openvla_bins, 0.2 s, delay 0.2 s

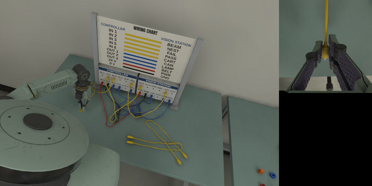R -329 78 1166, -15 73 67, 95 29 -11, 12. Base. Camera 1041, 12 -65 -75

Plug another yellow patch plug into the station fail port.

155 126 126 124 152 156 0 128 128 128
